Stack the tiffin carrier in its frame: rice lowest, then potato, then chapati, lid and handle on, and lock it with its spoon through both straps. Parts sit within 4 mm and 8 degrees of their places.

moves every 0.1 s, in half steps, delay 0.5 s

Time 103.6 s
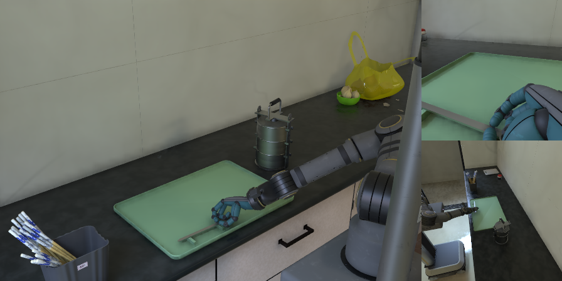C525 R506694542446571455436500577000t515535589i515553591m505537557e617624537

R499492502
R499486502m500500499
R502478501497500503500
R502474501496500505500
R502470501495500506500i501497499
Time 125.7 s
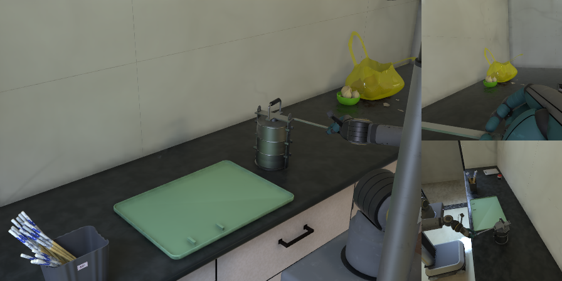C525 R594652612450559563566479572001t515527590i516545591m505536556e651619503

R485498513
R486498511e493506516
R490498508
hold
hold
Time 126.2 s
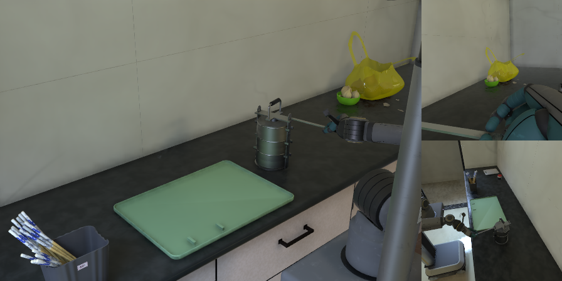C525 R591652613450560563566479572001t515527590i516545591m505536556e650619506

hold
R491502505
R482502512
R477502516
R476502520
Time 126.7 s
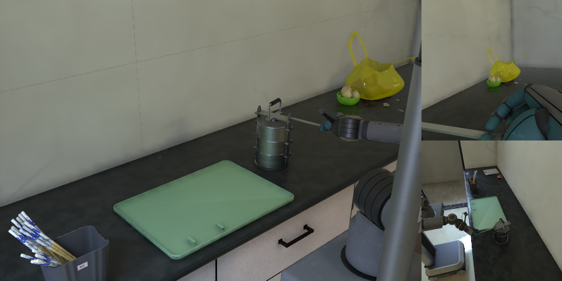C525 R589651615450560563566479572001t515527590i516545591m505536556e648619509

R474502519
R472502518
R474500519
R474500519e481510527
R474500519
R474500519
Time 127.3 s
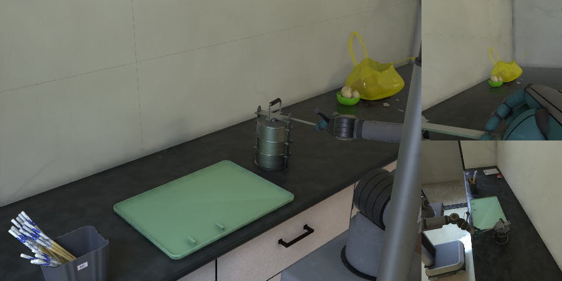C525 R585652618450560563566479572001t515527590i516545591m505536556e646620512

R475500522
R475498522
R475498522
R476498520
R474500519
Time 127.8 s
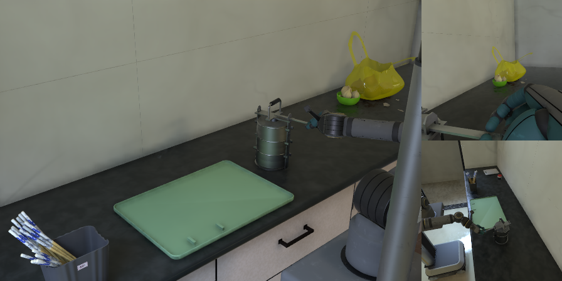C525 R579652622450560563566479572001t515527590i516545591m505536556e642621518

R475498517
R484498511
hold
hold
R497500501
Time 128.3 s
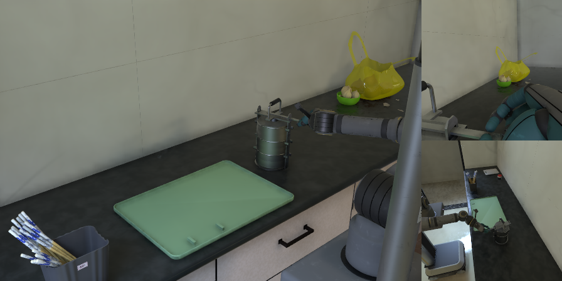C525 R573652627450560563566479572001t515527590i516545591m505536556e637621524

R497500503
R497500503501500503500
hold
R497500501
R497500503
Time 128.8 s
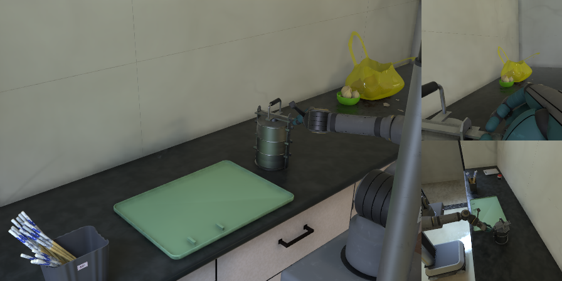C525 R570652629450560563566479572001t515527590i516545591m505536556e634621526

R493500506
R493500506e495510506
R490500508
R489498510
R487498509
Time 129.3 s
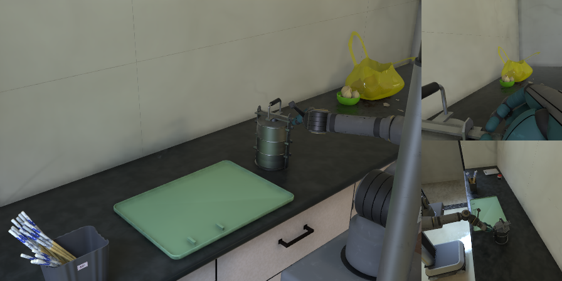C525 R570652630449559563566480572001t515527590i516545591m505536556e634621527

R488498508
hold
hold
Rt501503499i500496498
R497500503t501504499m500501500
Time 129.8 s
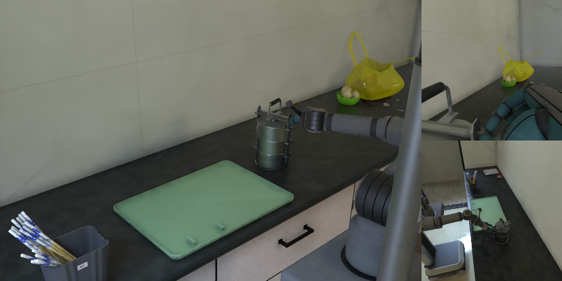C525 R568652632449559563566480572001t515527590i516545591m505536556e632623528

Rt501505499m500501499
Ri501495497m500501498
Rt501504499i501496498m500500499
Rt500501499i500498499
Rt500499500i500501500m500500501
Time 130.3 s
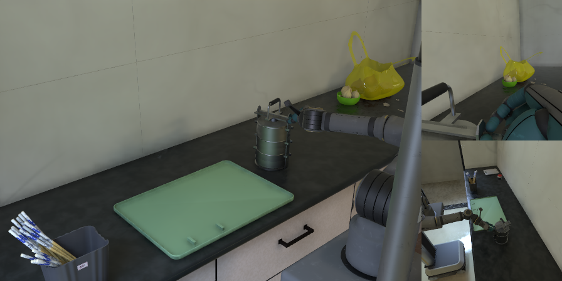C525 R567652632449559563566480572001t515527590i516545592m505536556e631623529

Rt500498500m500500501
Rt501497500i500502500
Rt500496501i499503500
Rt500494501i499508500m500499501
Rt500494501i499508500m500499503
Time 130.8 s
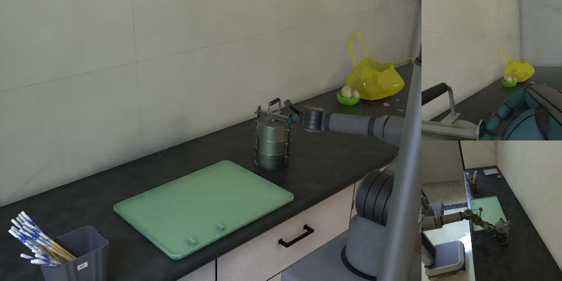C525 R567652632449559563566480572001t515528590i516545592m506537555e631623529

Rt500494501m500500505
Ri500502500m500500505
Rt500499501
Rt500501500m500500502
R500500500t500502500
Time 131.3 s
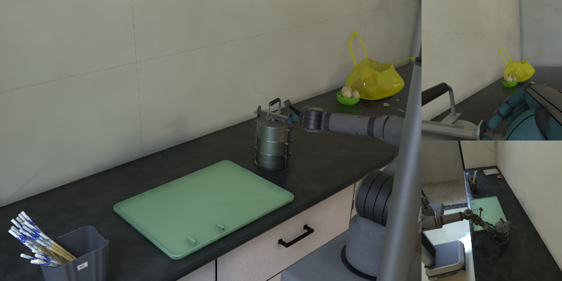C525 R567652632449559563566480572007t514524590i515551592m506537556e631623529

Rm500500502
hold
Rm499501501
R500500500t500503500i500497500
R500492500499498502500t500505500
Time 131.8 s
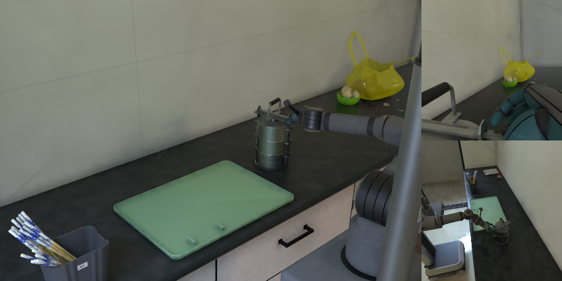C525 R566652632449559563566480572012t514521591i515554592m506536561e631623530

R500486500497498503500i500497500
R503484499492496503500t500500499i500499500
R503486499490496502500t500502499i500498499m501500499
R505490498488496501500t501503498i501496498m501500497
R506492496488496503500t501504499i501495498
R517494486488496503500t500500501i500501501m500500501
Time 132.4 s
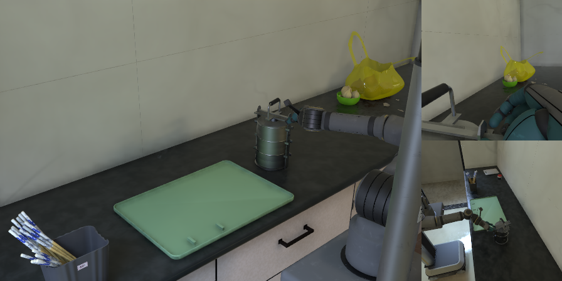C525 R566651632449559562566480573008t514524591i515552592m505537562e631622529

R530496476487496505500t500499501i500501501
R542498466488496503500t500500501i499503501e536488464
R544500465488494503500t500501500e538490460
R542504466488494503500e535492461
R536508473489496504500e528494467
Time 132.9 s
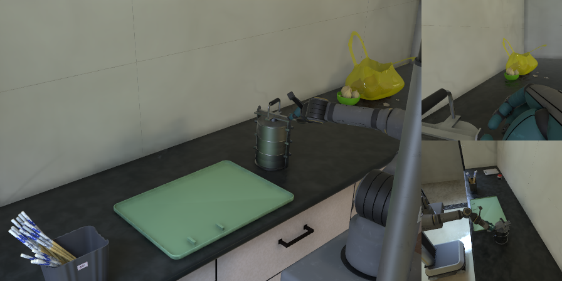C525 R567649631445563556564488576002t515527589i516548590m506537560e631619528

R527520479493498501500e521504477
R514528489
R500526500
R487518509
R483508514
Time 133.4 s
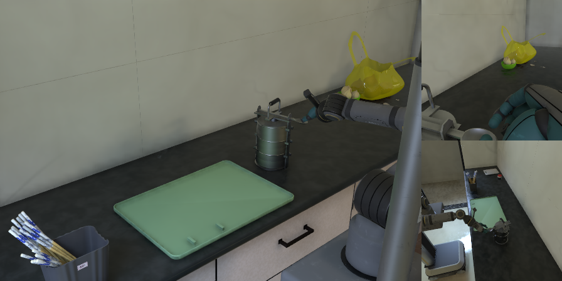C525 R577649624442566547561498579004t515527591i515551591m505537562e639616520

R484504512
R486500511
R490500508
R492500507
hold
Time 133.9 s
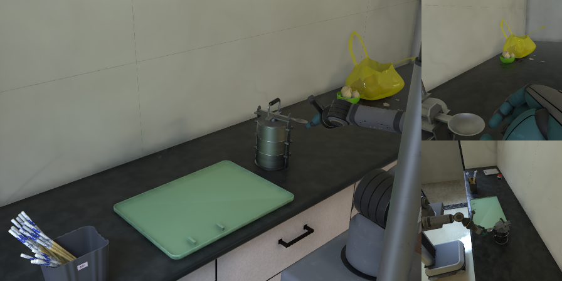C525 R578654622441567545561499580004t515528590i515551591m505537562e641617518

hold
R498498499
hold
hold
R497500501
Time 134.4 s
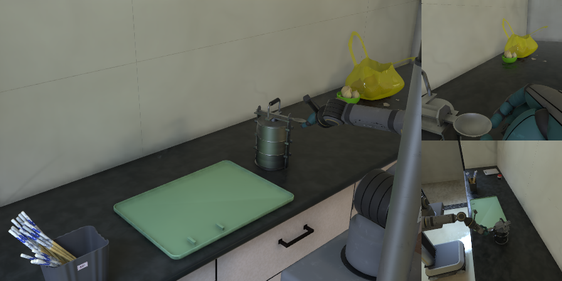C525 R576654625441567545561499579004t515528590i515551592m505537562e639617521

R497500503
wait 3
R508496493t500497500i500503500
R518490484t499491501i499508500
R530472476t498487500i498513500e523486469
R538456473t498485501i498516501e524478460
R545440468t499484507i499518508e527470451
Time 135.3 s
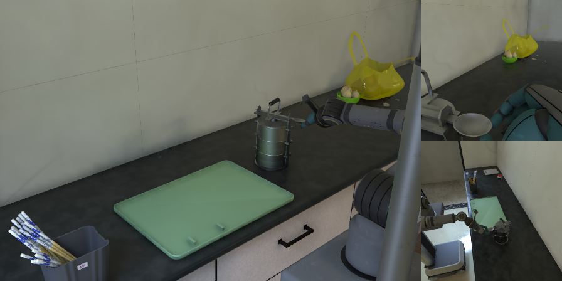C525 R575654625441567545561499579004t515528590i515551592m505537562e638617522

R545432463t500485510i500513510e525466445
R539436467t500490508
R531448475i500504504
R517470486t500497502
R507486494
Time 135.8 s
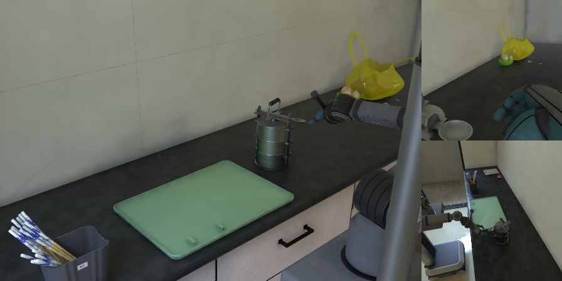C525 R582648620441567546561499579026t513513592i513567593m505537562e642615516

hold
hold
hold
hold
hold
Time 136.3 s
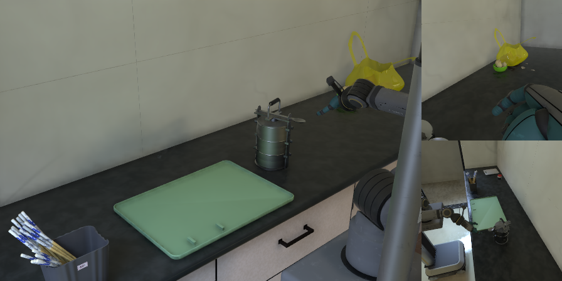C525 R589637614441567546561499579045t513500602i513580603m505537562e646608506

hold
hold
hold
hold
hold
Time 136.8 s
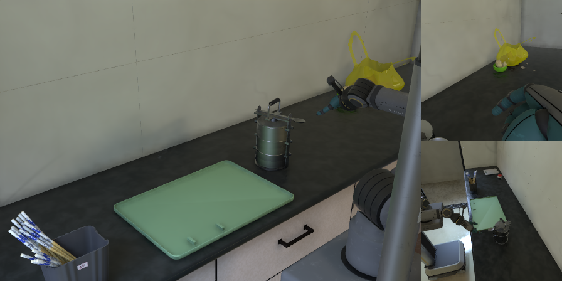C525 R589637614441567545561499580046t513499602i513580603m505537562e646608506

hold
hold
hold
hold
hold
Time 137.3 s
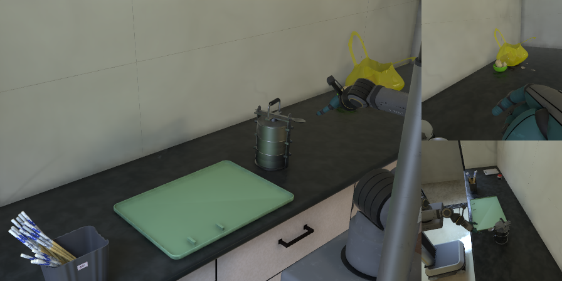C525 R589637614441567545561499579046t513499602i513580603m505537562e646608506

done
